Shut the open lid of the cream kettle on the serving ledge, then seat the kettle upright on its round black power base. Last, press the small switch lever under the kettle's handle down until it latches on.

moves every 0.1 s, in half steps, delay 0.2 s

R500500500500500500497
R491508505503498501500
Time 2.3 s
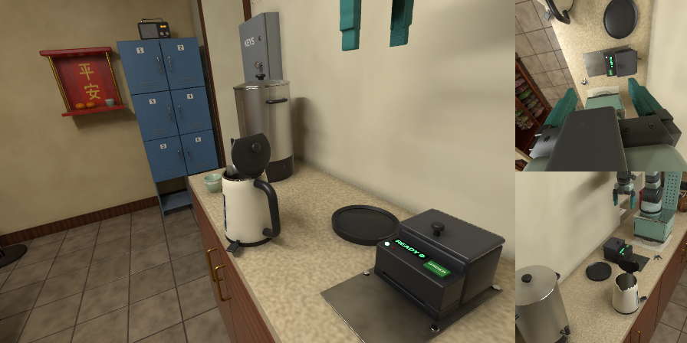C521 R551491370500600500591500542094e583423296

R477522512506496503489
R457542522513494507500
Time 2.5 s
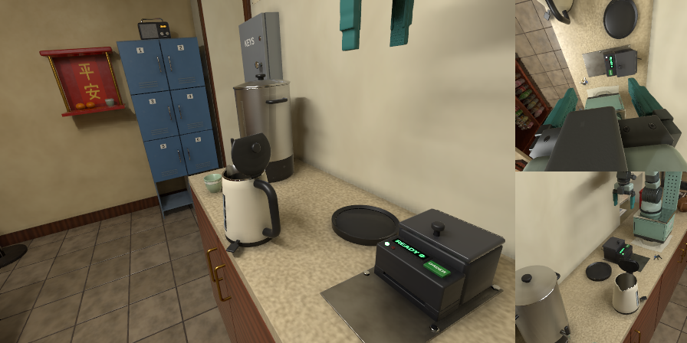C521 R551491370500600500591500542094e583423296

R440558531518494509493
R426568536522492511500
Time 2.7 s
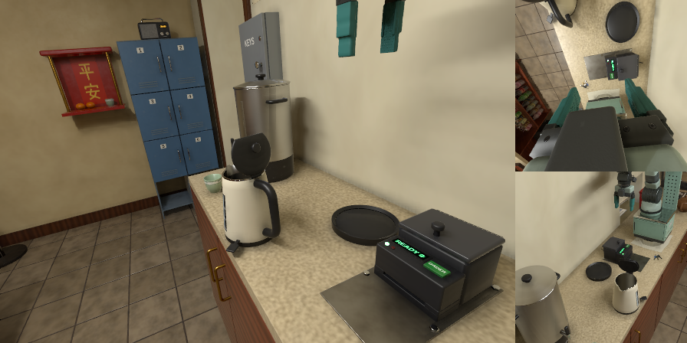C521 R548494372498600503590500543083e582423296

R423570538523490513492
R424570540523490513500
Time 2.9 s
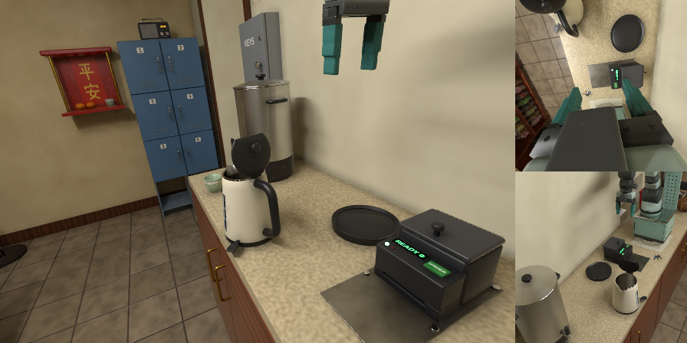C521 R541501376495599510589500546076e580424298

R426570539523490513493
R421572539524490515500
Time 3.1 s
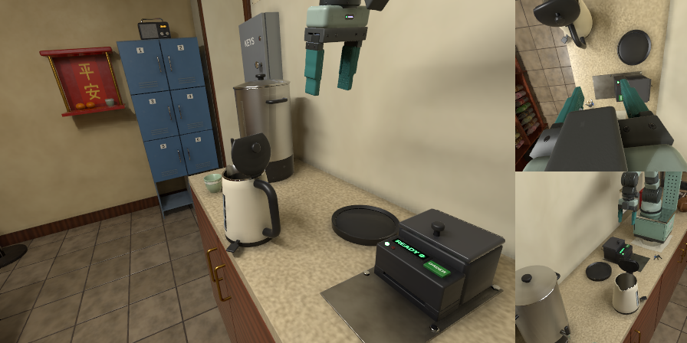C521 R532509380490598518587500549068e578425302

R421570539524490515492
R425566537522490516500
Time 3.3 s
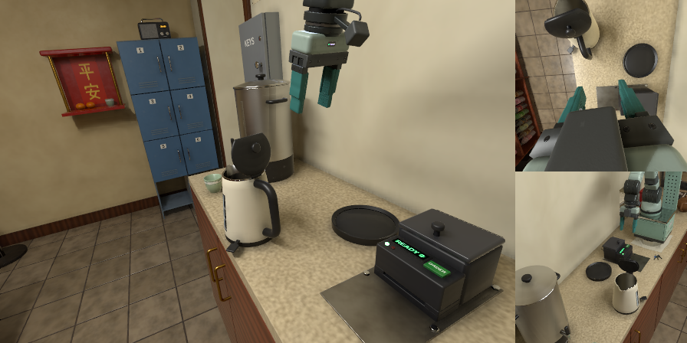C521 R524517384484595526585500552061e574427306

R423570538522490516497
R435556532518492513500
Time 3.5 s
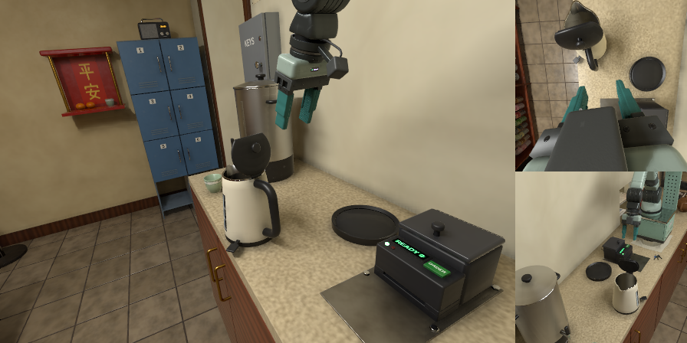C521 R516524389478592533583500556053e570429310

R451542523514494510500
R473524514508496507500
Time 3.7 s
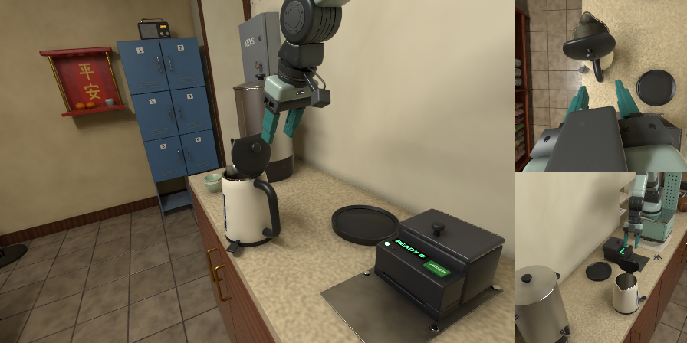C521 R508532393472588538581500558050e566433315

R489512506504498503500
hold
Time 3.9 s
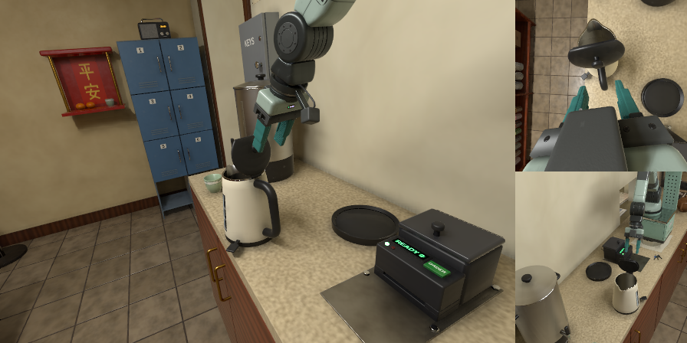C521 R503536395469585542580500560050e562436318

hold
R497500504
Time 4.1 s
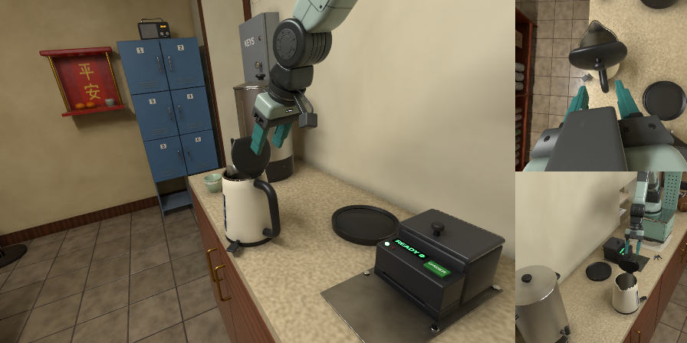C521 R503536395468585542580500560050e561437319

R489502517
R476504533
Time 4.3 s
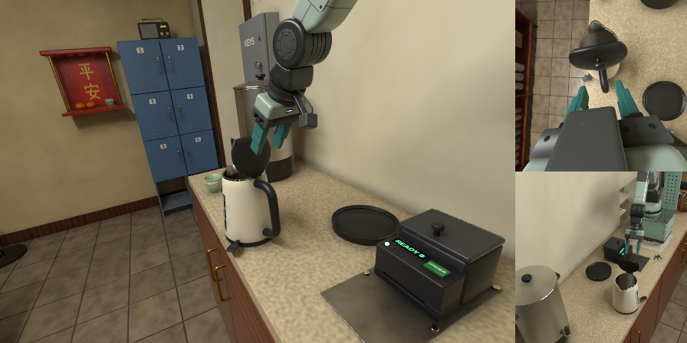C521 R503536395468585542580500560050e561437319

R467506544
R464506548
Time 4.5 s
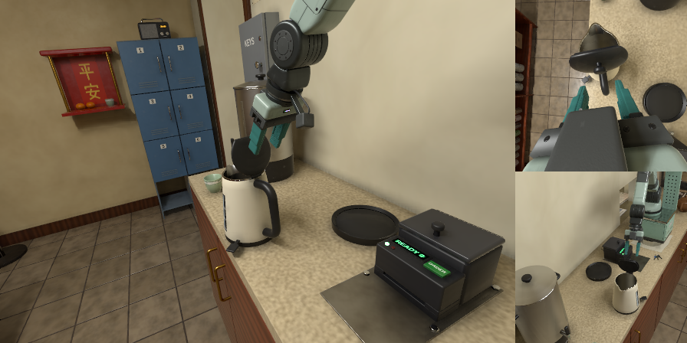C521 R501537398468585542580500560050e561438320

R465506545
R466508543
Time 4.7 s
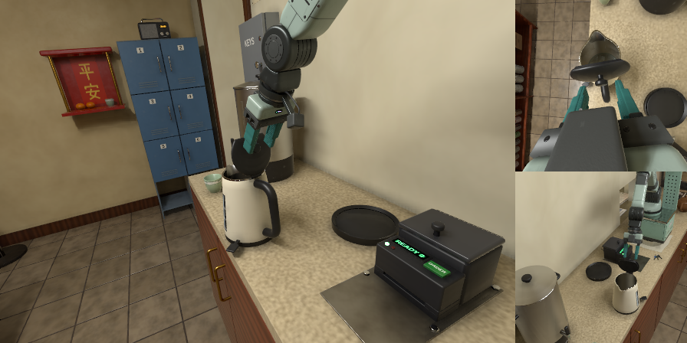C521 R497537403468585542580500560050e558441324

R470512538
R473516534
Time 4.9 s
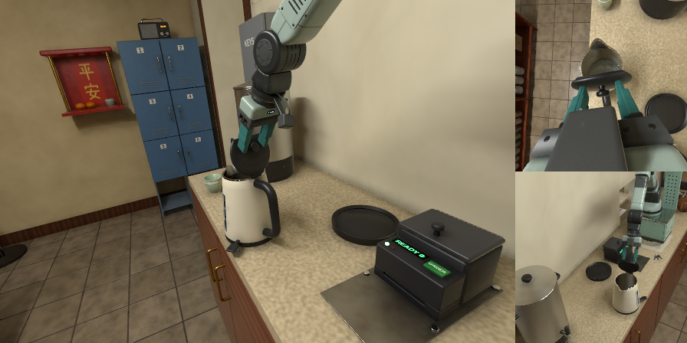C521 R494538408468585542580500560050e556445328

R483520523
R495522507
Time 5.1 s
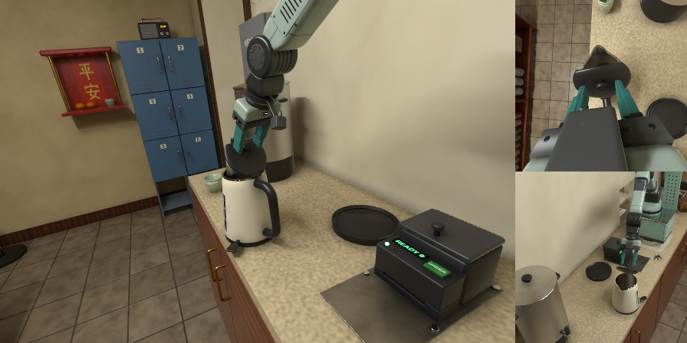C521 R490539412468585542580500560050e553449331

R523522470
R550520436
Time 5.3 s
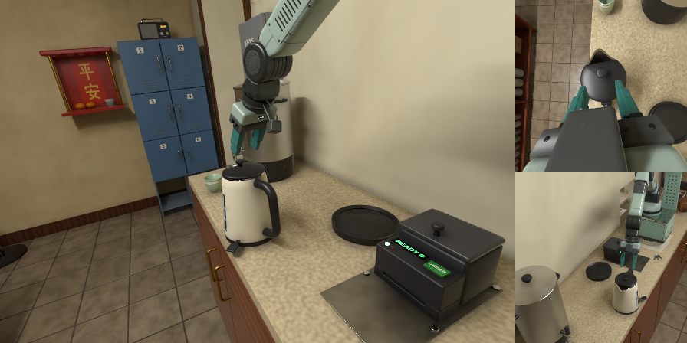C521 R489542414468585542580500560050e552452333

R562520420500500500500
R564528419
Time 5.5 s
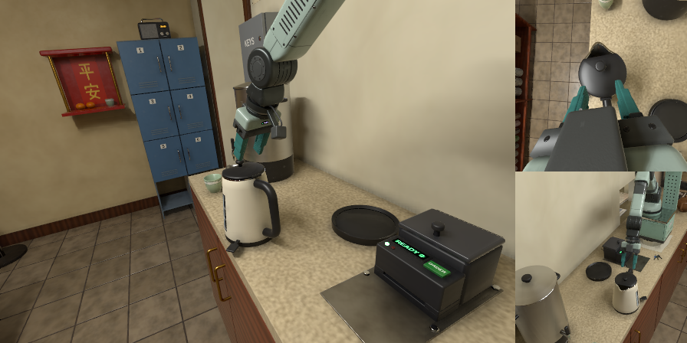C521 R492544409468585542580500560050e552451332

R554552431
R542570446
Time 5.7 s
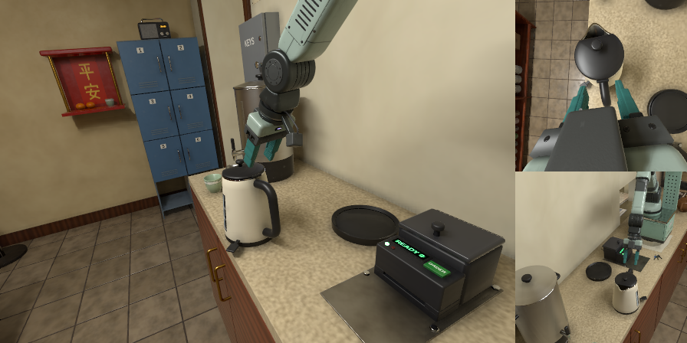C521 R499547400468585542580500560050e555445327

R528568463
R516550478
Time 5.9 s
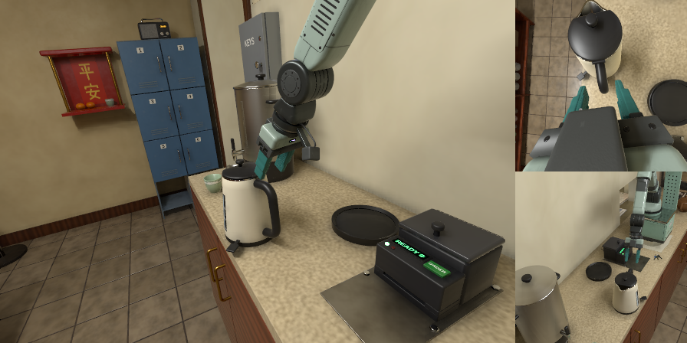C521 R504553393468585542580500560050e557442325

R506528490
hold
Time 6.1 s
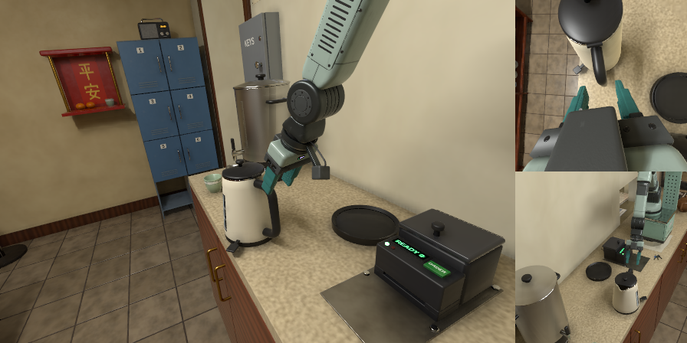C521 R507560390468585542580500560050e555444326

R500500500
hold
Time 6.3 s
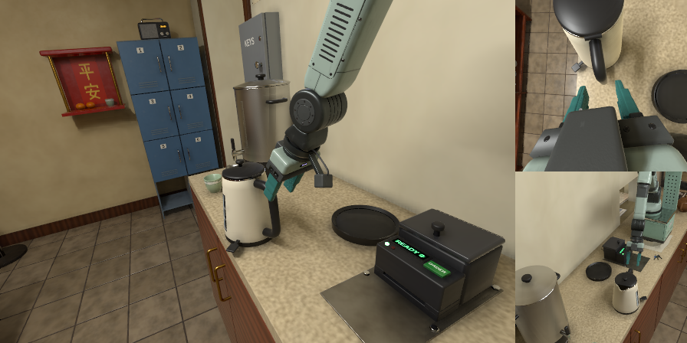C521 R507562389468585542580500560050e554445327

R499502503
R491514514
R482526525
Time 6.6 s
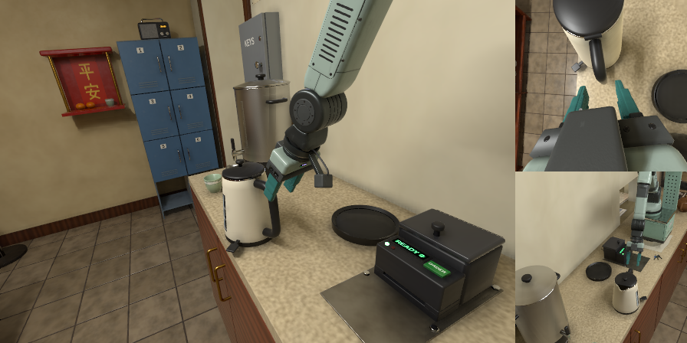C521 R507562389468585542580500560050e554445327

R470542538
R463550546500502500500
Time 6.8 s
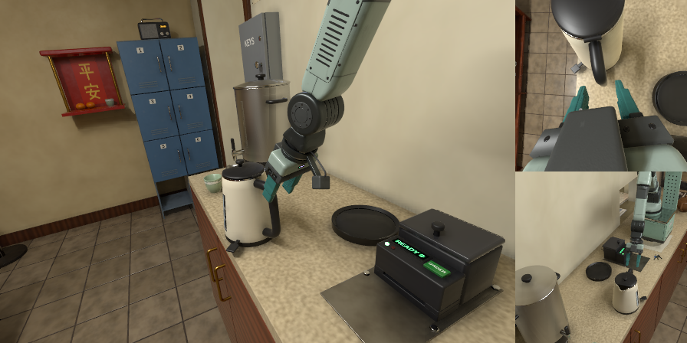C521 R506564391468585542580500560050e553447328

R466550543
R473542534
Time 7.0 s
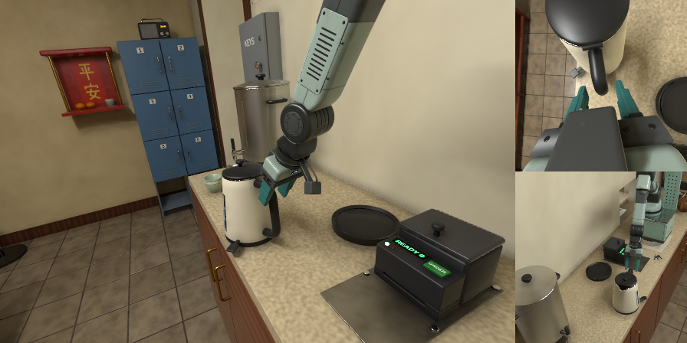C521 R503569396469585542580500560050e550451332

R479534529
R485522519
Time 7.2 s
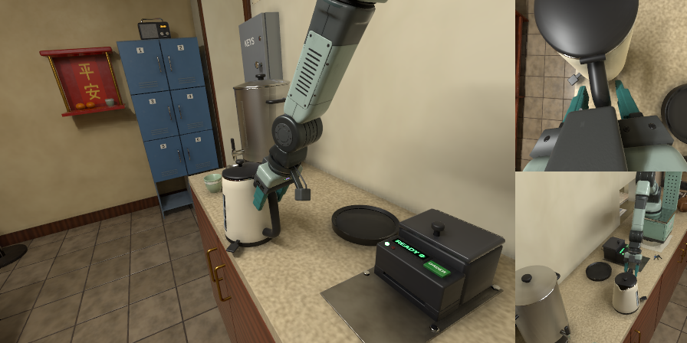C521 R499574400469585542580500560050e547457335

R494512510
hold
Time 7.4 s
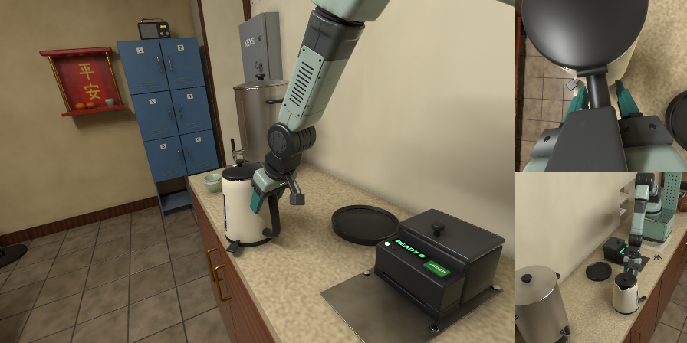C521 R497578403469585542580500560050e545462338

hold
R500498500500500500460
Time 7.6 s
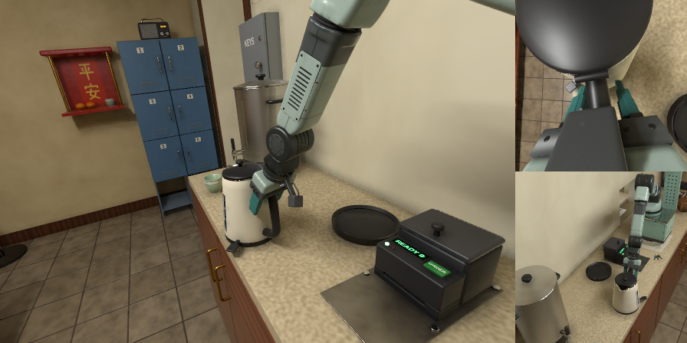C521 R497579404469585542580500560050e544464339

R498500501500500500460
R498500501500500500460
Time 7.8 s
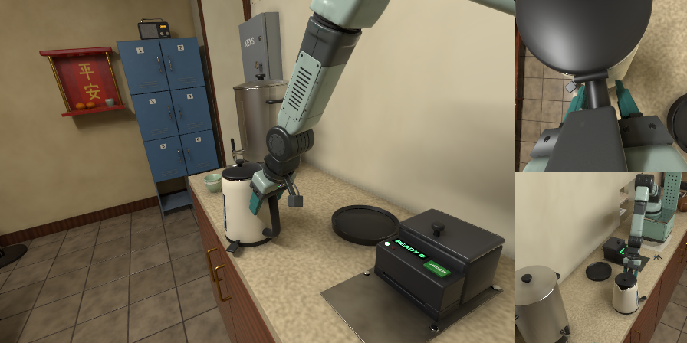C521 R497579404469585542580500560050e544464339

R500500500500500500467
hold
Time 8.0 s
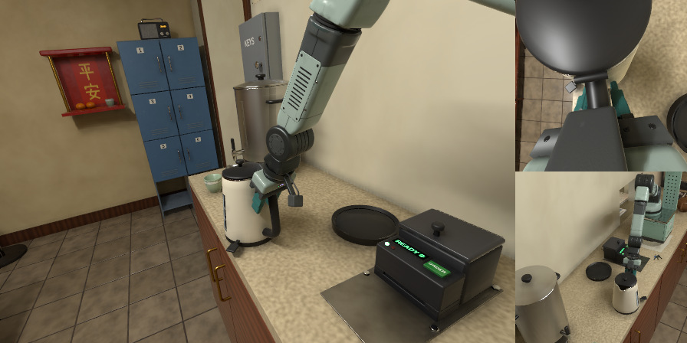C521 R497579404469585542580500559028e544464339

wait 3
R498486501
R498472501501500502500
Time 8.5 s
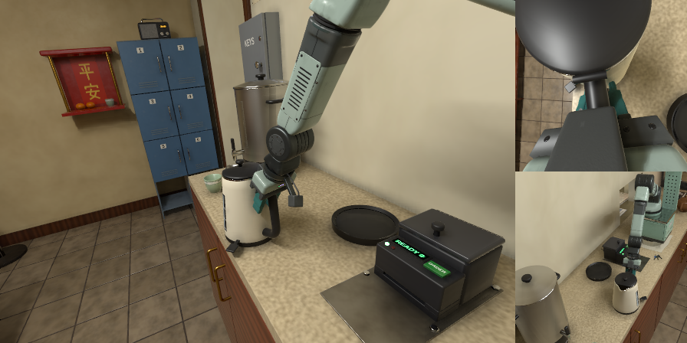C521 R497579404469585542580500559028e544464339

R496452502504500503500
R496436505508500507500
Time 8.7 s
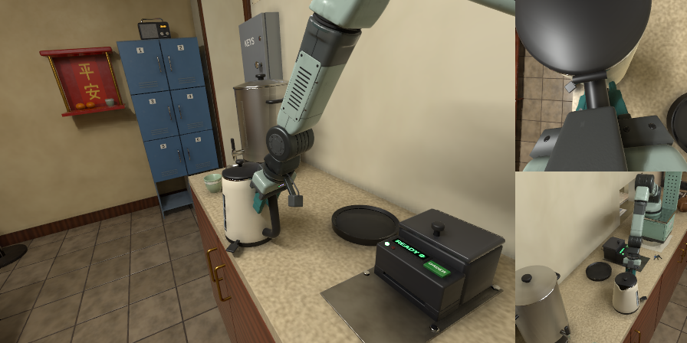C521 R497578404470586541580500559028e544464339

R495440507512500510500
R499448503
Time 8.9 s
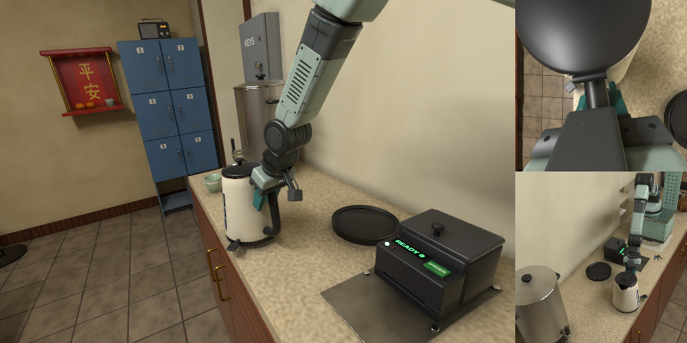C521 R497575403471587539580500559028e546462338

R501464502
R498480501
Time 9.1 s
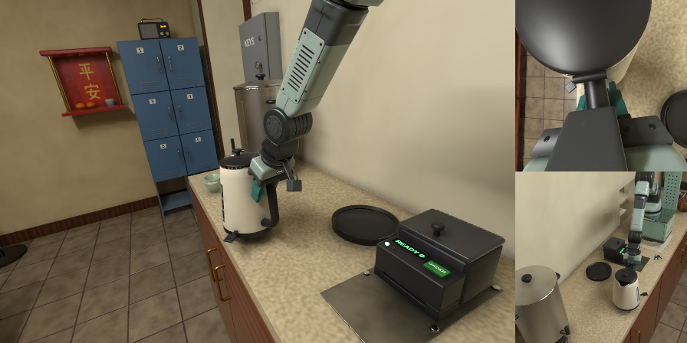C521 R497570404469586541580500560028e547458336

hold
R498492501507500505500
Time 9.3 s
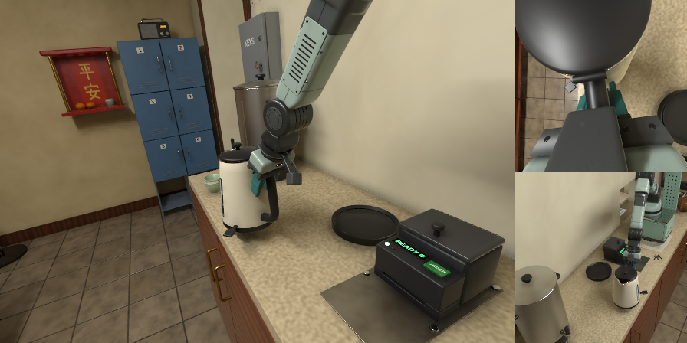C521 R497566404469586541580500559028e548456335

R498490501510500506500
hold
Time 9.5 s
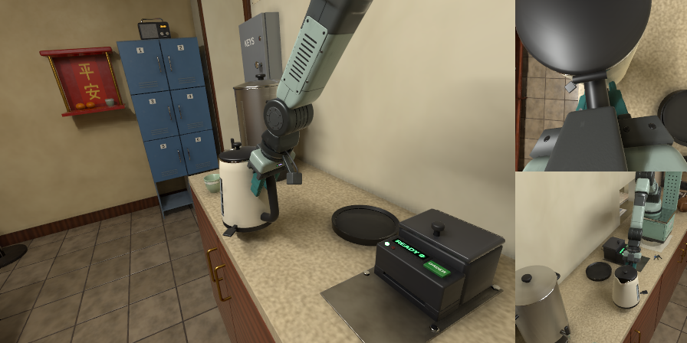C521 R497566403469586541580500559028e548456335

hold
R499490503505500506500
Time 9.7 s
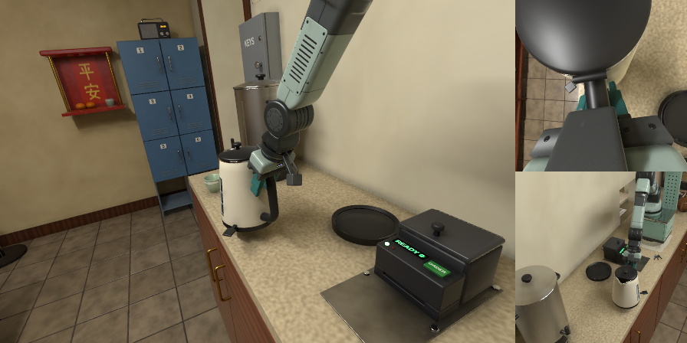C521 R497566403469585543580500559028e548456334

hold
R505490502507502505500
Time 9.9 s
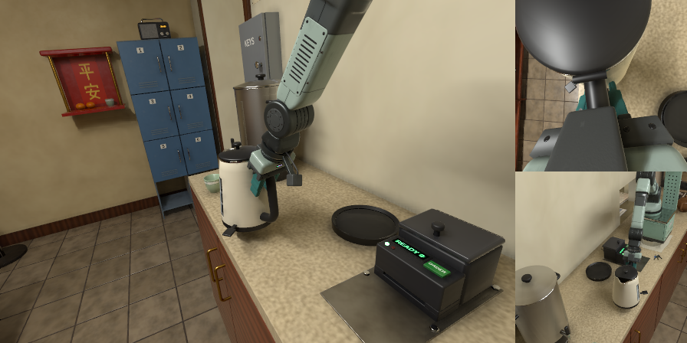C521 R497566403469585543580500559028e548456334

R513490500507506505500
R524488499507512505500
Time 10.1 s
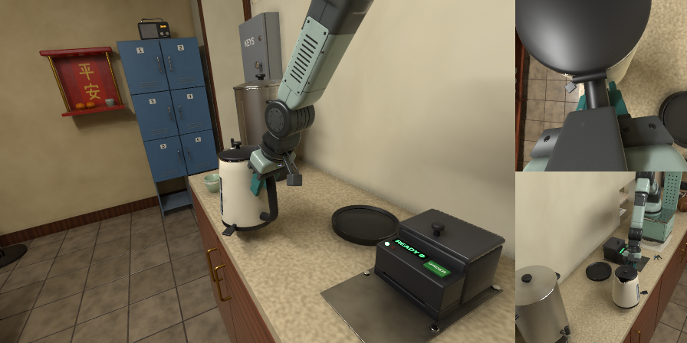C521 R497566404468584543580500559028e548456335

R537488497505518504500
R550488496505526504500
